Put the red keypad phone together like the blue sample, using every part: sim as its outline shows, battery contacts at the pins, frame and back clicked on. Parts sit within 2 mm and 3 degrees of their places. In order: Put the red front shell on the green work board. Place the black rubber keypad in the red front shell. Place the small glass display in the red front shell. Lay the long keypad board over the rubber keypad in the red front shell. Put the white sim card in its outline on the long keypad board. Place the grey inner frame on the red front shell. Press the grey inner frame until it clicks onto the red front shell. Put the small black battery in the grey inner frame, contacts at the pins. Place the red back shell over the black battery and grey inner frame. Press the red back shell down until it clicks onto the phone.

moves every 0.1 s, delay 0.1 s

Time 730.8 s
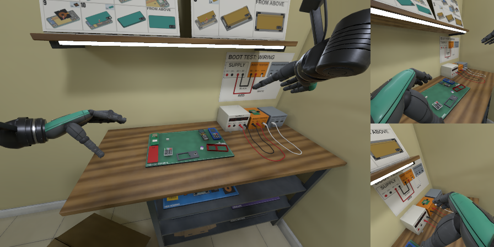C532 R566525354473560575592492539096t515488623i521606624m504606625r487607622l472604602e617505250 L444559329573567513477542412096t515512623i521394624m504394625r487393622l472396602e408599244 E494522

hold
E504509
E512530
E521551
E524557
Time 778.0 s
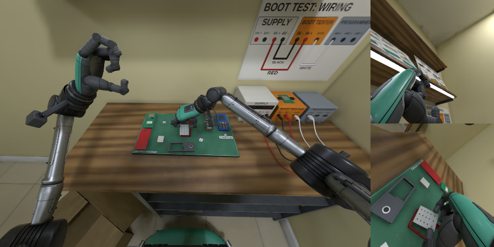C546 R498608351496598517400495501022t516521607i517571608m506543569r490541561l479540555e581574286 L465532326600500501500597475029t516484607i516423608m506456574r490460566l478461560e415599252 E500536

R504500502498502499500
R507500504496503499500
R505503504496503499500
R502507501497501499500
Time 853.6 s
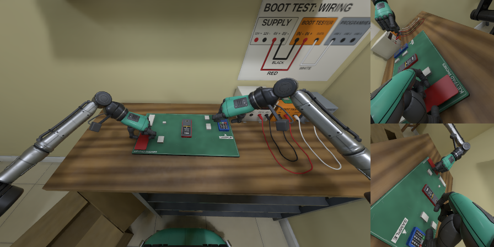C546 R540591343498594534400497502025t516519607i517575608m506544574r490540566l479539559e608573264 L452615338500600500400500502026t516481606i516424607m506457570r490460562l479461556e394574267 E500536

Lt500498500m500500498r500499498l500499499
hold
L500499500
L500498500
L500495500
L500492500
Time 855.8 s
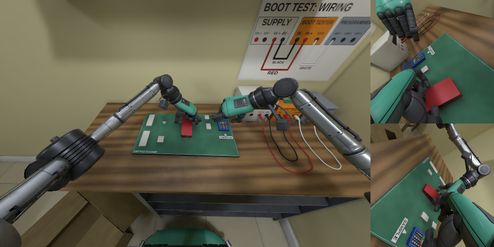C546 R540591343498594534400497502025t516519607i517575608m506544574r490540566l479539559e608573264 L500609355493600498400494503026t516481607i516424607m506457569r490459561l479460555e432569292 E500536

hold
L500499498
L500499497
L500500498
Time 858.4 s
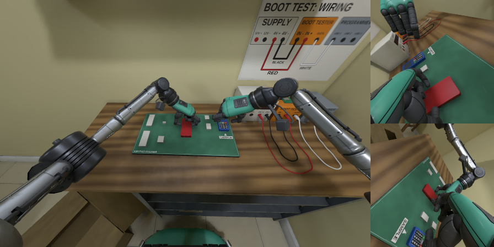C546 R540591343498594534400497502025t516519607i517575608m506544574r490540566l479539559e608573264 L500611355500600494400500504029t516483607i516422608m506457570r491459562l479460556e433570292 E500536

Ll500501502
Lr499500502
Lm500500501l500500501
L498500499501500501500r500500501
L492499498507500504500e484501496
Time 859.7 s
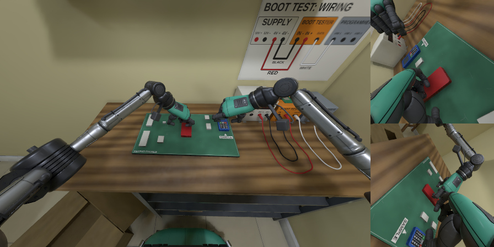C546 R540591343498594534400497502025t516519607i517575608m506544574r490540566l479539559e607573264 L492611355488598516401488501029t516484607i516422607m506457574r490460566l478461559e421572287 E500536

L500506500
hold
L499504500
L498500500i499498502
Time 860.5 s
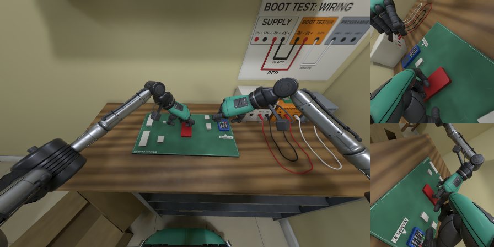C546 R540591343498594533400497502025t516519607i517575608m506544574r490540566l479539559e608573264 L492610355489598516401488501030t516484607i516421608m506457574r490460566l478461559e421572288 E500536

Li500501499
hold
hold
L496489498501500499500
L490477495502501498500
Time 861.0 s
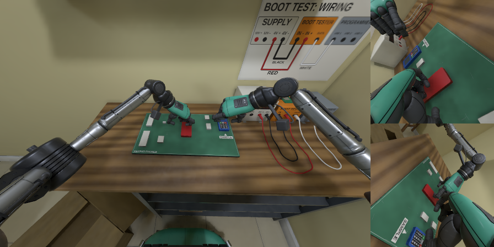C546 R540591343498594534400497502025t516519607i517575608m506544574r490540566l479539559e608573264 L492609355488598516401488501030t516484607i516422607m506457574r490460566l478461559e420572288 E500536

L479469492505501497500
L469468488507501495500
L462470485508501494500
L459473485508501494500
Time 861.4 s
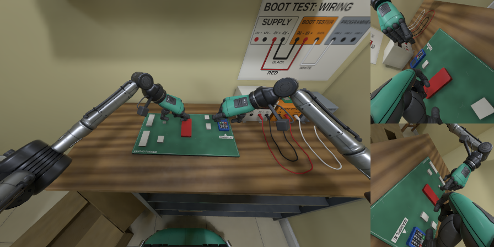C546 R540591343498594534400497502025t516519607i517575608m506544574r490540566l479539559e607573264 L483597351494597524400494501030t516484607i516422607m506457574r490460566l478461559e407571281 E500536

L458476485507502494500
L459479485507502495500e462491468
L465484487505501496500
L474488490
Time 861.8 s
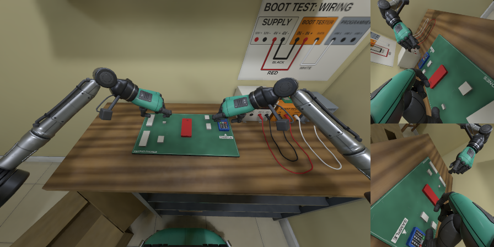C546 R540591343498594534400497502025t516519607i517575608m506544574r490540566l479539559e608573264 L466587346502594535400501503030t516484607i516422607m506457574r490460566l478461559e392568269 E500536

L487494495500500499500
L496498499
hold
hold
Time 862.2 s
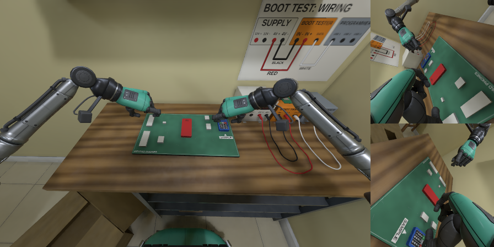C546 R540591343498594533400497502025t516519607i517575608m506544574r490540566l479539559e607573264 L461585344504593536400503503030t516484607i516422607m506457574r490460566l478461559e389567266 E500536

hold
hold
hold
hold
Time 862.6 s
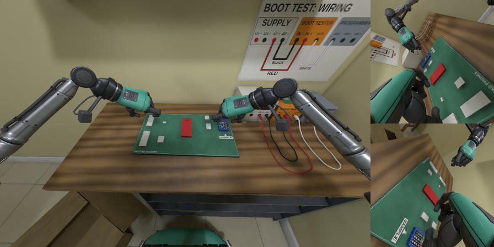C546 R540591343498594534400497502025t516519607i517575608m506544574r490540566l479539559e608573264 L461585344504593536400503503030t516484607i516422607m506457574r490460566l478461559e389567267 E500536

hold
hold
hold
hold
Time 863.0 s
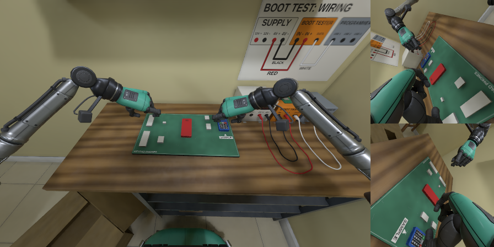C546 R540591343498594534400497502025t516519607i517575608m506544574r490540566l479539559e608573264 L461585344504593536400503503030t516484607i516422607m506457574r490460566l478461559e389567267 E500536

done
